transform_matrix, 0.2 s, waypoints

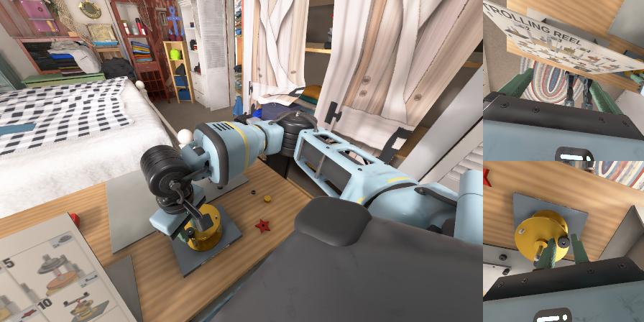R 419 -95 108, 1 1 -100, -37 93 0, 30. L 436 283 338, 0 0 -100, 0 -100 0, 110. Base. Head -42 39. Camera 177 -57 504, 58 -52 -63, -66 -75 0
right matrix: -0.928 -0.372 0.010 0.419 -0.372 0.928 0.006 -0.095 -0.012 0.002 -1.000 0.108; gripper: 0.030
left matrix: 1.000 0.002 0.001 0.436 0.002 -1.000 -0.002 0.283 0.001 0.002 -1.000 0.338; gripper: 0.110
base: 0.000 0.000 0.000
head: -0.726 0.682

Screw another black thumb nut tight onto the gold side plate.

right matrix: -0.829 -0.559 0.006 0.420 -0.559 0.829 0.005 -0.096 -0.007 0.001 -1.000 0.108
